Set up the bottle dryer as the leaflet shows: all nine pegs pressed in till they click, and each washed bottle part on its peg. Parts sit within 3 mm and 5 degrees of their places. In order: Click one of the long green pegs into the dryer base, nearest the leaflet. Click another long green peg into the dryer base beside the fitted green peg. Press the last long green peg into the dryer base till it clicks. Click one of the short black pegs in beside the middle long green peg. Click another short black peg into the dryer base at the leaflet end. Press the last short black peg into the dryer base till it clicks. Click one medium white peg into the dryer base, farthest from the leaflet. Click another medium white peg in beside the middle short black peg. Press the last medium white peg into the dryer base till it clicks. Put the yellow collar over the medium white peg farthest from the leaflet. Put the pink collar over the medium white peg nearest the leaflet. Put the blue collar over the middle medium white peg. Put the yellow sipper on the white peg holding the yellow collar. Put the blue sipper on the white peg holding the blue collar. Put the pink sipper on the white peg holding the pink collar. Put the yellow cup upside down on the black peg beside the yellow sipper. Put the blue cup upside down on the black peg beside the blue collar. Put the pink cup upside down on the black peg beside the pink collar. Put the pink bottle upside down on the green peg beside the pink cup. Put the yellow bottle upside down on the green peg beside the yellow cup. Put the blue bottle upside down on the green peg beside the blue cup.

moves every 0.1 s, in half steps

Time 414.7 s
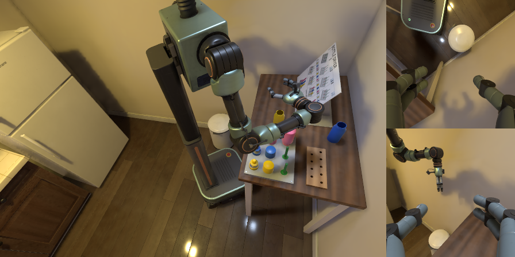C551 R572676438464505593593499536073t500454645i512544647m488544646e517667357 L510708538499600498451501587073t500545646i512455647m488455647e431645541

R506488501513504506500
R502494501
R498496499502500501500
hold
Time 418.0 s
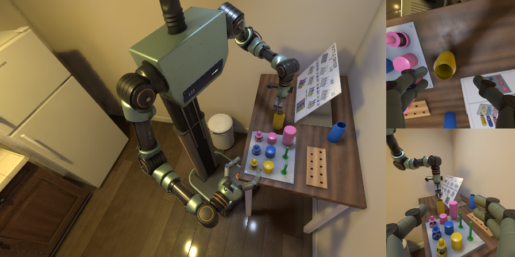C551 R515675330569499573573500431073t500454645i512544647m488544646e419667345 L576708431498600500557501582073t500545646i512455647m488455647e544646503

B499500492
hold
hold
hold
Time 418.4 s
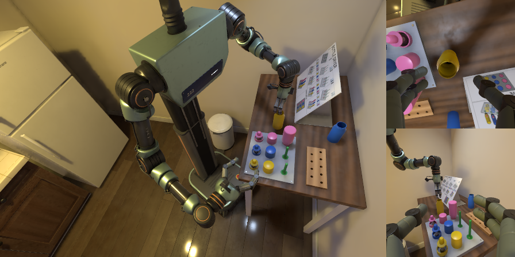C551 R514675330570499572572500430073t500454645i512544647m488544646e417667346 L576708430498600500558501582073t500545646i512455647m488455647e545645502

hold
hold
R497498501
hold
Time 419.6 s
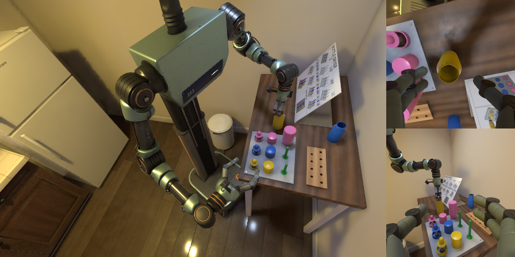C551 R514675330570499572572500430073t500454645i512544647m488544646e417667346 L576714429498600500558501581073t500545646i512455647m488455647e539651499

L496536500
L498536499
L498536499
L498536499
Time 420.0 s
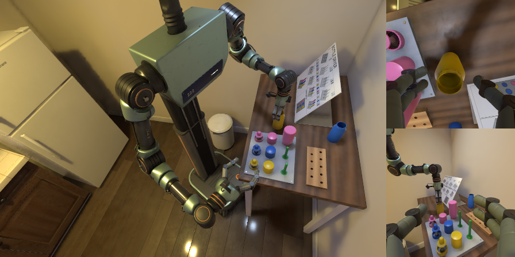C551 R514675330570499572572500430073t500454645i512544647m488544646e417667346 L575722429498600500558501581073t500545646i512455647m488455647e532656495

L497532501
L495524502
L496518503
L499512502
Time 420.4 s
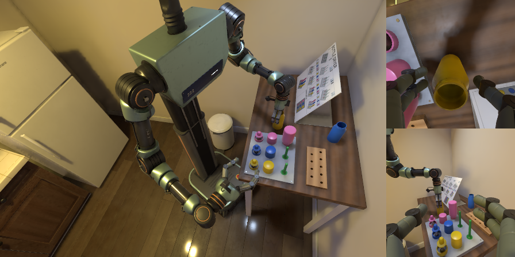C551 R514675330570499572572500430073t500454645i512544647m488544646e417667346 L575728429498600500559501581073t500545646i512455647m488455647e529659492

L500504500
hold
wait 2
Lt500495500i500505500m500505500
hold
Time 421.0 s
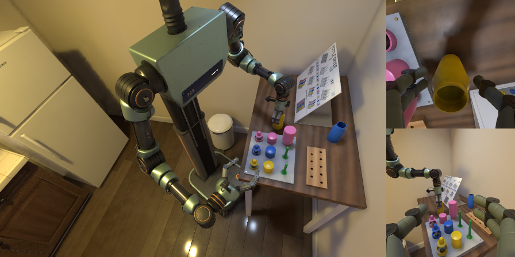C551 R514675330570499572572500430073t500454645i512544647m488544646e417667346 L575729428498600500558501581073t500545646i512455647m488456647e528659491

Lt500495500i500505500
Lt500495500i500505500m500505500
Lt500495500i500505500m500505500
Lt500495500i500505500m500505500
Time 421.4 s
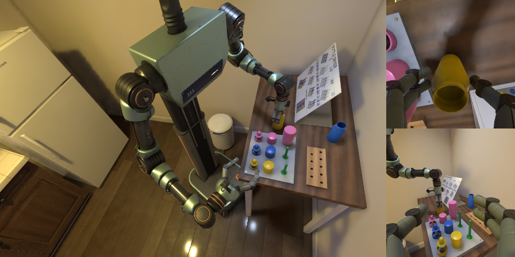C551 R514675330570499572572500430073t500454645i512544647m488544646e417667346 L575729428498600500558501581059t500538646i512462647m488462647e528659492

Lt500495500i500505500m500505500
Lt500495500i500505500m500505500
Lt500495500i500505500m500505500
Lt500500499i500505500m500500499
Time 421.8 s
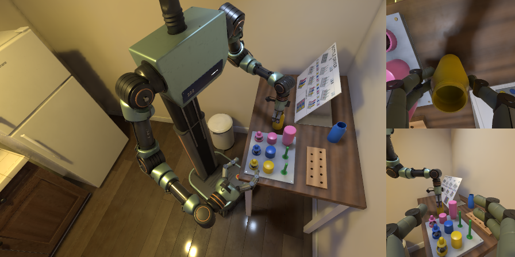C551 R514675330570499572572500430073t500454645i512544647m488544646e417667346 L575729429498600500558501581051t500534646i512467647m488466647e528659491

Lt500496499i500503499m500503499
Lt500489498i500507499m500508499
Lt500482496i500510498m500512498
Lt500482495i500512497m500513497
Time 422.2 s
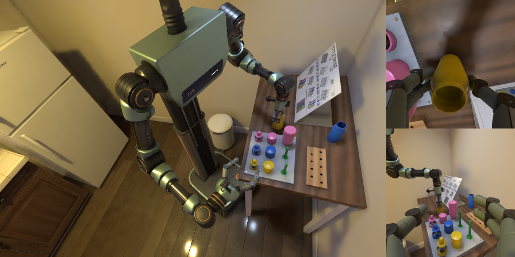C551 R514675330570499572572500430073t500454645i512544647m488544646e417667346 L575729429498600500558501581048t500533645i512468647m488467647e528659491

Lt500482495i500513497m500514497
Lt500483496i500514497m500515497
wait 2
L497486501
L497472501
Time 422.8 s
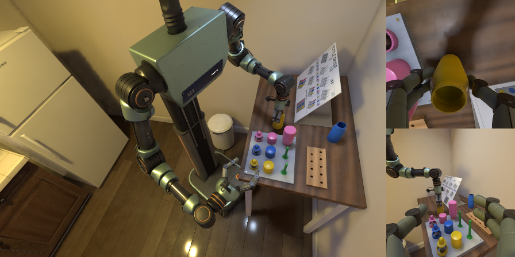C551 R514675330570499572572500430073t500454645i512544647m488544646e417667346 L575728428498600500558501581048t500532645i512468647m488467646e529659492

L499458502
L499446502
L501432503
L499422502
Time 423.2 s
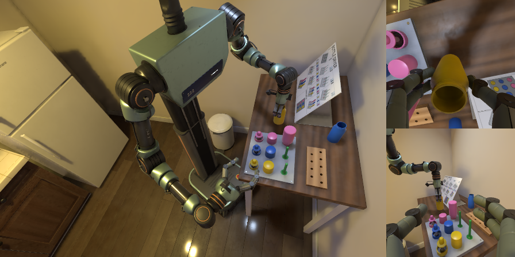C551 R514675330570499572572500430073t500454645i512544647m488544646e417667346 L576714428499600500558501581048t500532645i512468647m488467646e536654497

L496416498
L490422493498500504500
L483442481491500514500
L473462469486500524500
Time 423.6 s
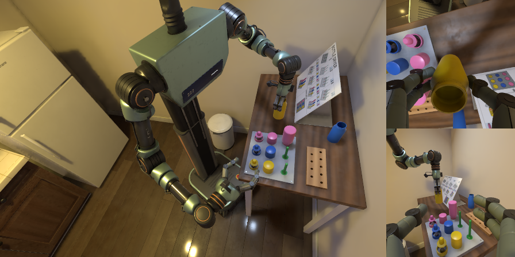C551 R514675330570499572572500430073t500454645i512544647m488544646e417667346 L573700425492600496558508581048t500532645i512468647m488467646e549643502

L468478460482500529500
L465484454479500530500
L462486450477502529500
L463488449478502527500
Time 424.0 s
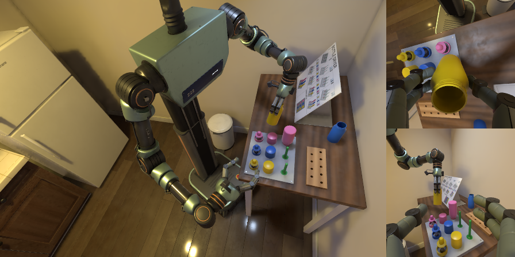C551 R514675330570499572572500430073t500454645i512544647m488544646e417667346 L565697415471594481555532577048t500532645i512468647m488467646e551644500

L464486445476502526500
L464486445476502526500
L467486444474502525500
L471486441473502525500
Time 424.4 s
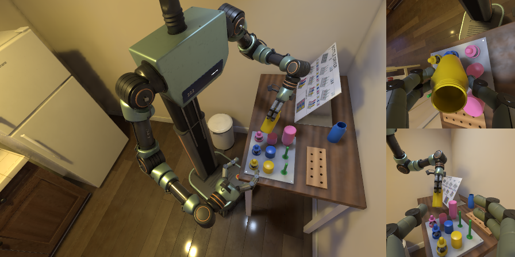C551 R514675330570499572572500430073t500454645i512544647m488544646e417667346 L557694402453582466547556569048t500532645i512468647m488467646e547653492

L471484441473502523500
L469482440472502522500
L470482443472500522500
L471480441472500522500
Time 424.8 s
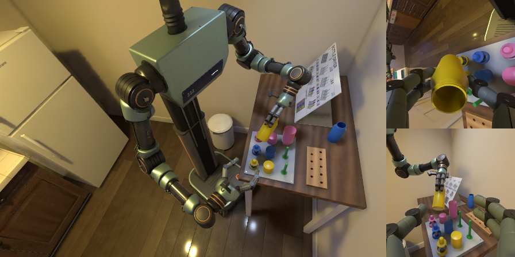C551 R514675330570499572572500430073t500454645i512544647m488544646e417667346 L550690388440564451536576554048t500532645i512468647m488467646e541660483

L472478442472500522500
L472478444470500521500
L474480443471500519500
L478480445471500519500
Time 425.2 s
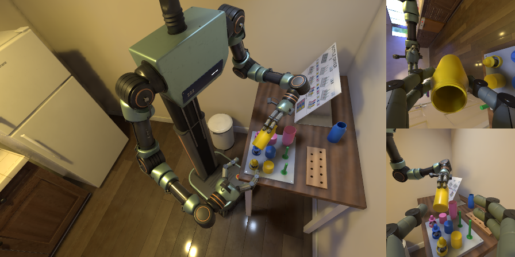C551 R514675330570499572572500430073t500454645i512544647m488544646e417667346 L545685375432542440524590536048t500532645i512468647m488467646e534666473

L479478447471500519500
L479478447471498519500
L481478447469498518500
L485478448469498518500
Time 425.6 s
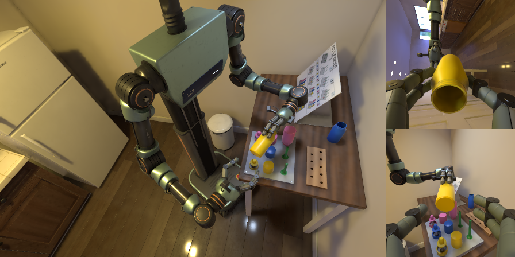C551 R514675330570499572572500430073t500454645i512544647m488544646e417667346 L541680364428520433511598517048t500532645i512468647m488467646e529670462

L488482456474498516500
L490486466480498513500
L493488474485498508500
L497490483488498506500
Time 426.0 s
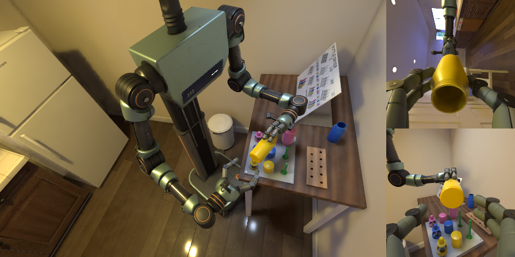C551 R514675330570499572572500430073t500454645i512544647m488544646e417667346 L539676355428501431501600500048t500532645i512468647m488467646e525671454

L499494493
hold
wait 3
L498500504
hold
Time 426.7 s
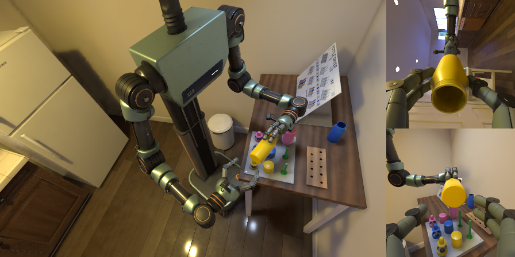C551 R514675330570499572572500430073t500454645i512544647m488544646e417667346 L539676354428499430500600499048t500532645i512468647m488467646e525671453

hold
hold
R504498506
R508498511
R515498516
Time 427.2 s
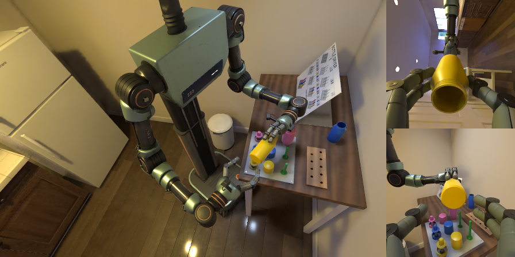C551 R515675331570499572572500430073t500454645i512544647m488544646e418668346 L539676354428499430500600499048t500532645i512468647m488467646e525671453

R520500519
R526500524
R531498528501502498500
R532498531
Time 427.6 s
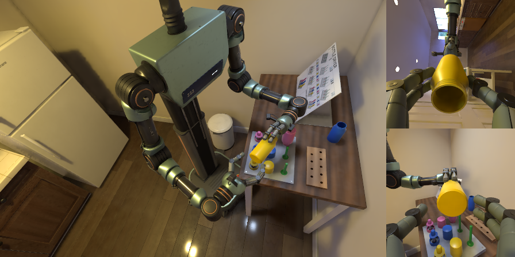C551 R521675336570498571571500430073t500454645i512544647m488544646e423670351 L539676354428499430500600499048t500532645i512468647m488467646e525671453

R529498532500500500500
R527496531
R528496529
R526498528
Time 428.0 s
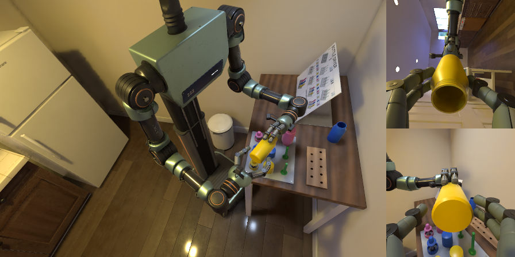C551 R528675342570498571571500430073t500454645i512544647m488544646e429671357 L539676354428499430500600499048t500532645i512468647m488467646e525671453

R522498524
R514498518
R509498513
hold
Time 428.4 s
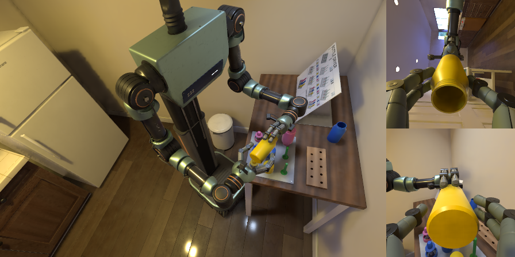C551 R531675346570498571571500430073t500454645i512544647m488544646e433671361 L539676354428499430500600499048t500532645i512468647m488467646e525671453

hold
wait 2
Rt500504500i500496500m500496500
Rt500505500i500495500m500495500
Rt500505500m500495500
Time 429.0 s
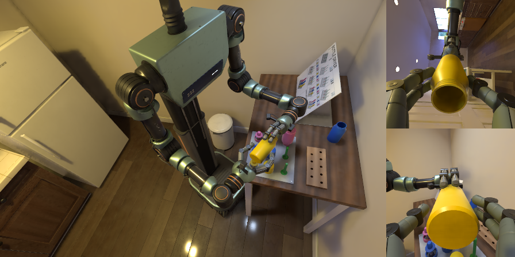C551 R531675346570498571571500430066t500458645i512541647m488541646e433671361 L539676354428499430500600499048t500532645i512468647m488467646e525671453

Rt500505500i500495500m500495500
Rt500505500i500495500m500495500
Rt500505500i500495500m500495500
Rt500505500i500495500m500495500
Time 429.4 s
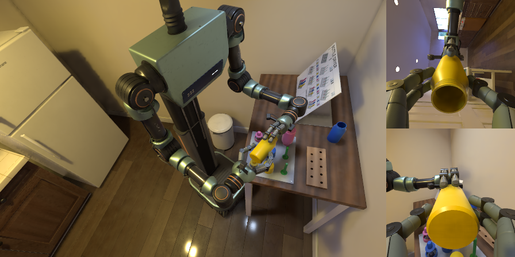C551 R531675346570498571571500430056t500463645i512536647m488536647e433671361 L539676354428499430500600499048t500532645i512468647m488467646e525671453

Rt500505500i500495500m500495500
Rt500505500i500495500m500495500
Rt500501500i500499500m500499500
Rt500506499i500495499m500496499
Rt500512497i500490498m500491498
Rt500517495i500486497m500487497
hold
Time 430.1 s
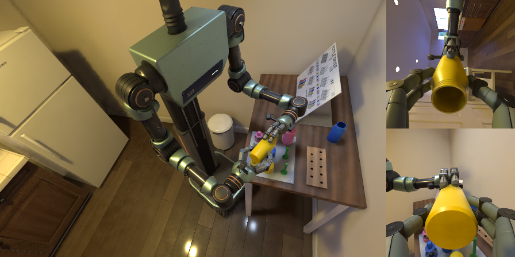C551 R531675346570498571571500430048t500467645i512533647m488533646e433671361 L539676354428499430500600499048t500532645i512468647m488467646e525671453

Rt500517496i500486497m500486497
hold
hold
Rt500516496
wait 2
Lt500491499i500507499m500507499
Lt500499500i500501500m500501500
Lt500501500i500498500m500498500
Lt500502500i500497500m500497500
Lt500503500i500496500m500496500
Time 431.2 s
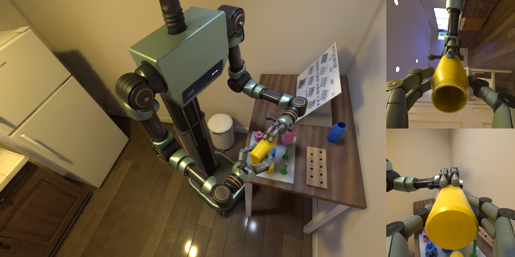C551 R531675346570498571571500430048t500468645i512533647m488533646e433671361 L539676354428499430500600499052t500535646i512466647m488465647e525671453

Lt500508500i500492500m500493500
Lt500511500i500489500m500491500
hold
Li500495500
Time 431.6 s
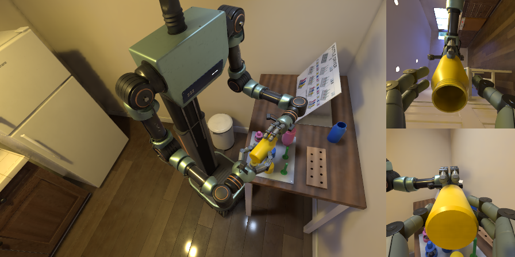C551 R531675346570498571571500430048t500468645i512533647m488533646e433671361 L539676354428499430500600499071t500545646i512457647m488457647e525671453

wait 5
L497498501
hold
hold
hold
R491498496 L505498509
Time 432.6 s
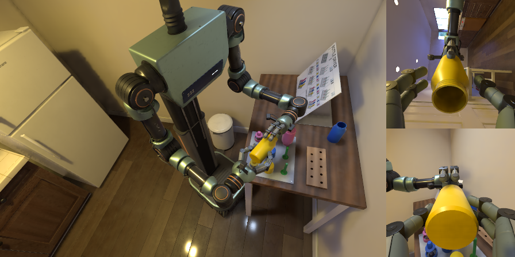C551 R531675345570498571571500430048t500468645i512533647m488533646e433671361 L539676355428499430500600499074t500546646i512455647m488455647e525671453

R482500487 L514500518
R471502477 L526504524
R462506473497500501500 L536508526502500496500
R459512474491498509500 L538516518510500489500
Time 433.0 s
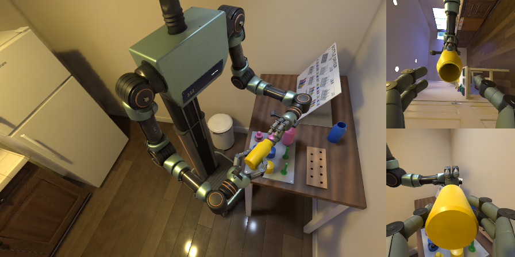C551 R525676340570500571571500430048t500468645i512533647m488533646e428671356 L545678359428502430502600501074t500546646i512455647m488455647e530670457

R459518474483498516500 L537524507518502482500
R457524475478498518500 L538528499520502476500
R459526475478496518500 L539530497521500475500
R459524475480496519500 L543530499523500476500
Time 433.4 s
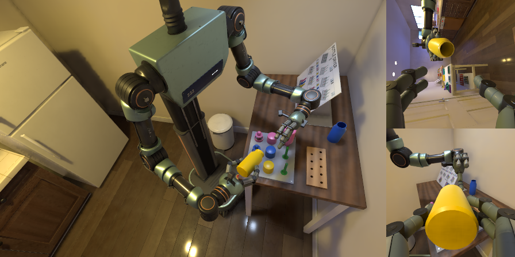C551 R517681335567518572573499431048t500468645i512533647m488533646e420669350 L553684359429521432516598513074t500546646i512455647m488455647e538669455

R456524472477498520500 L550532502523498476500
R456524472477498520500 L553530506522498477500
R454524471477496520500 L557530510523498476500
R454522471477496520500 L561526512523498476500
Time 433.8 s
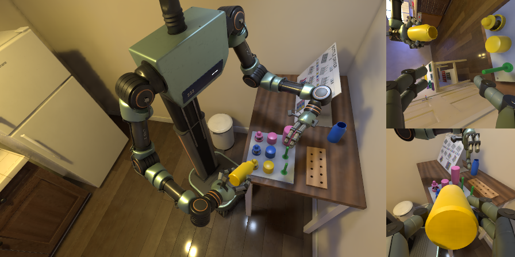C551 R506688328560543567575499434048t500468645i512533647m488533646e412665344 L567693360437547438535588532074t500546646i512455647m488455647e545667452

R453522468477496520500 L562524514522498477500
R454518467477496520500 L561524516522498477500
R452516466477496520500 L565526518525498476500
R451514468478498518500 L566520521524496478500
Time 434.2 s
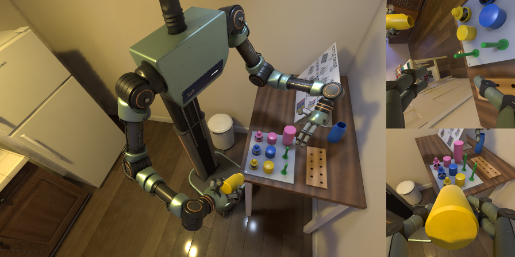C551 R496693320551562560577499436048t500468645i512533647m488533646e405661338 L582699364447567448548574547074t500546646i512455647m488455647e552664449

R449512467477498520500 L568516524524494478500
R450510465477496520500 L567514528524494478500
R453508464478496518500 L568510529524496478500
R450504460475496519500 L570510534524496478500
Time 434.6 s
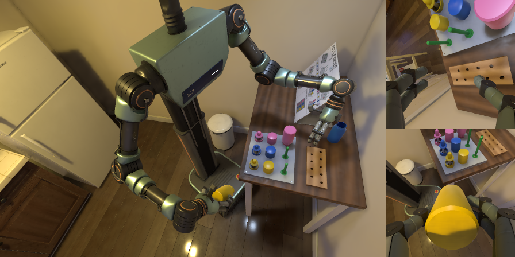C551 R485696312540578549578499438048t500468645i512533647m488533646e398655332 L598703370461582459556557560074t500546646i512455647m488455647e558661446

R449502458475496519500 L571508537524494478500
R451498459478496518500 L568506538523492480500
R453496459478496518500 L568504539523492480500
R454494458475496519500 L568502539522494482500
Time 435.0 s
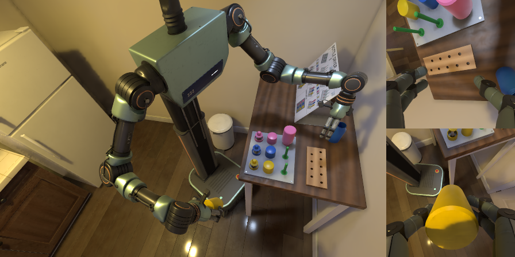C551 R476697303528589537580500440048t500468645i512533647m488533646e392648327 L611705378474592471559539570074t500546646i512455647m488455647e564657444

R456490459475496519500 L568498539522494482500
R457486459476494517500 L567494541524492483500
R457486459476494517500 L565492545524490483500
R457484459476494517500 L563488544524490483500
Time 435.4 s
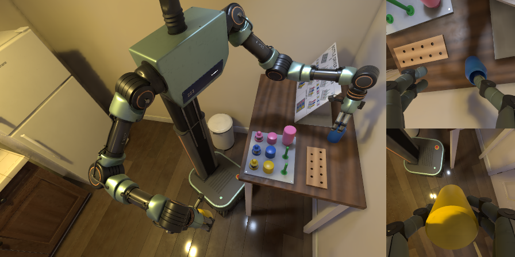C551 R466695293514597520582500443048t500468645i512533647m488533646e388641322 L627704387487598487559518579074t500546646i512455647m488455647e569652441

R461484461476496517500 L560488542522492482500
R466484464479496516500 L548500534518494486500
R472484471483496512500 L531516524511496492500
R477488478487496509500 L514524511504498495500
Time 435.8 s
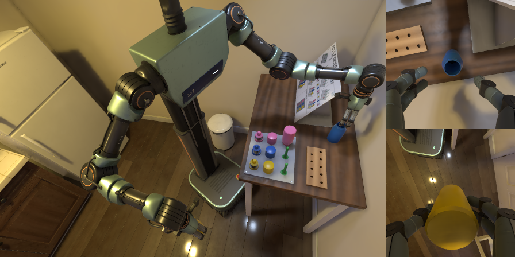C551 R458692284502600504584501446048t500468645i512533647m488533646e386636319 L638706394497600499556502583074t500546646i512455647m488455647e572649438

R482492487490498506500 L502524505
R489494495 L496512503
L496502503
hold
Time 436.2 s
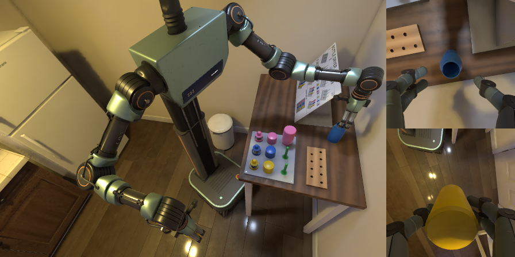C551 R457692282500600501584501447048t500468645i512533647m488533646e384634318 L638708395498600500556502583074t500546646i512455647m488455647e572649438

R498498504
L499500502
L499504502
L499508502
L498516504501500498500
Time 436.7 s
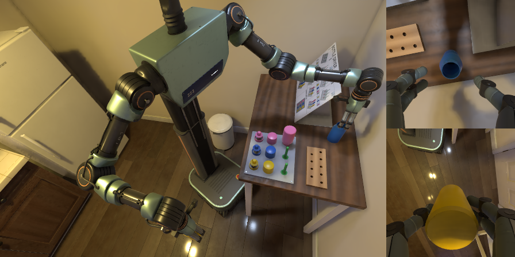C551 R457692282500600501584501446048t500468645i512533647m488533646e384634318 L638710395497600500556502583074t500546646i512455647m488455647e572649438

L497522505
L496530505
L496534503
L497536501
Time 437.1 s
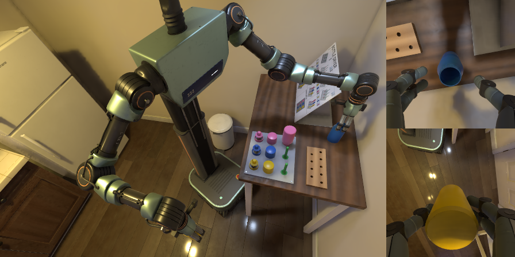C551 R457692283500600501584501446048t500468645i512533647m488533646e384634318 L638716395498600500556501583074t500546646i512455647m488455647e571650437

L499534502
L497536501
L497534501
L499528502
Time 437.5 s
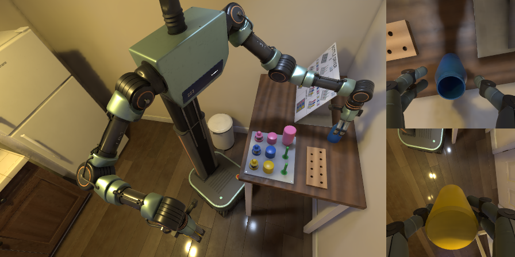C551 R457692282500600501584501446048t500468645i512533647m488533646e384634318 L638724395498600500556501583074t500546646i512455647m488455647e571650435

L499524502
L499518502
L499512502
hold
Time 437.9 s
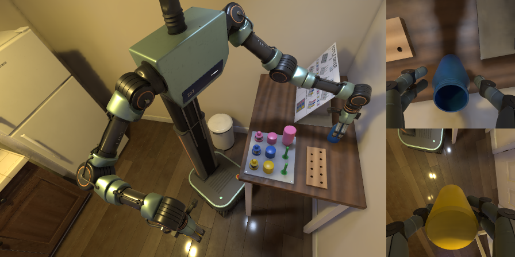C551 R457692282500600501584501446048t500468645i512533647m488533646e384634318 L638729395498600500556501583074t500546646i512455647m488455647e571649433

L499500502
hold
L498498504
Lt500496500i500504500m500504500
Lt500495500i500505500m500505500
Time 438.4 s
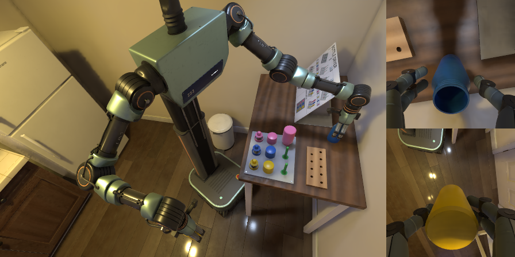C551 R457692282500600501584501446048t500468645i512533647m488533646e384634318 L638729395498600500556501583073t500546646i512456647m488456647e571649433

Lm500505500
Lt500495500i500505500m500505500
Lt500495500i500505500m500505500
Lt500495500i500505500m500505500
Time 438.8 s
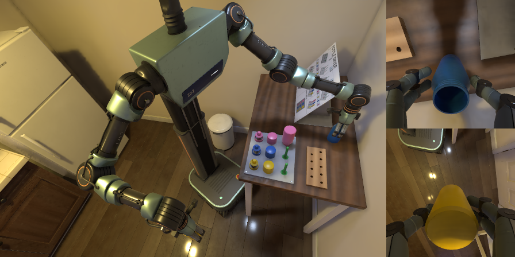C551 R457692282500600501584501446048t500468645i512533647m488533646e384634318 L638729395498600500556501583059t500539646i512462647m488463647e571649433

Lt500495500i500505500m500505500
Lt500495500i500505500m500505500
Lt500495500i500505500m500505500
Lt500499500i500505500m500501500
Li500501500
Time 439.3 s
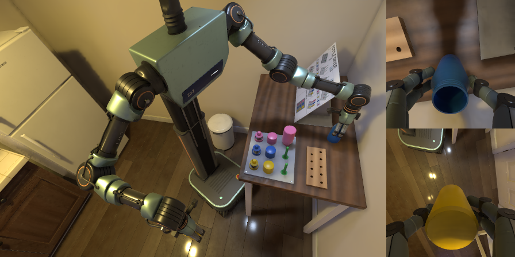C551 R457692282500600501584501446048t500468645i512533647m488533646e384634318 L638729395498600500556501583051t500535646i512468647m488466647e571649433

Lt500493498i500505499m500505499
Lt500485497i500509498m500510498
Lt500481495i500513497m500514497
hold
Li500514497m500515497
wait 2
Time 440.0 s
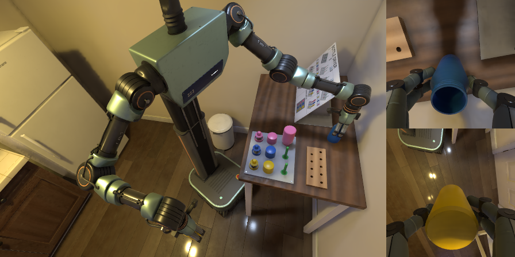C551 R457692282500600501584501446048t500468645i512533647m488533646e384634318 L638729395498600500556501583048t500533645i512468647m488467646e571649433

L499486502
L499472502
L499458502
L498446504
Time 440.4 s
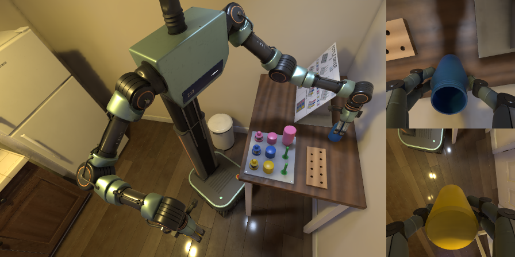C551 R457692282500600501584501446048t500468645i512533647m488533646e384634318 L638724395498600500556501583048t500533645i512468647m488467646e571650435

L499432502
L497420501
L487418496496500503500
L472430489493502505500
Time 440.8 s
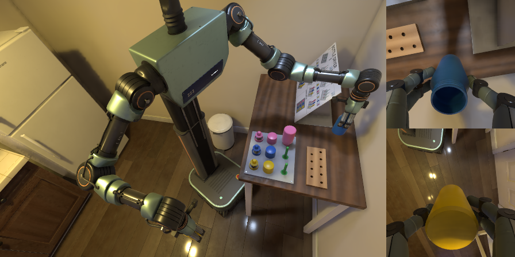C551 R457692282500600501584501446048t500468645i512533647m488533646e384634318 L637708394498600499556502583048t500533645i512468647m488467646e571650439

L455452474487506509500
L441474461481508515500
L435484455479510516500
L434488457479510516500
